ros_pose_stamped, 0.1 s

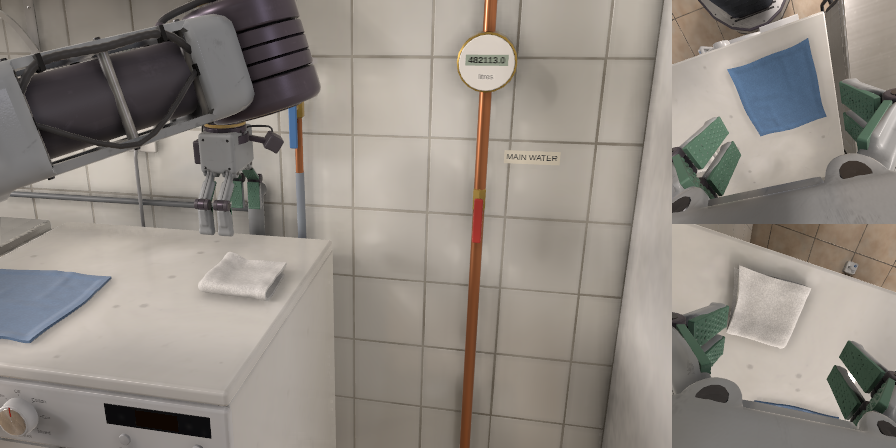R 690 -278 978, 3 0 -100, -100 1 -3, 112. L 539 93 1115, 0 0 -100, 0 100 0, 112. Camera -246 -675 1321, 92 22 -33, 23 -97 -1
right_pose: {position: {x: 0.6901, y: -0.2778, z: 0.9784}, orientation: {x: -0.705, y: 0.709, z: -0.010, w: 0.010}}
right_gripper: {position: 0.1118}
left_pose: {position: {x: 0.5387, y: 0.0933, z: 1.1153}, orientation: {x: 0.000, y: -1.000, z: -0.001, w: 0.001}}
left_gripper: {position: 0.1120}

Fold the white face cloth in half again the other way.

finished: true
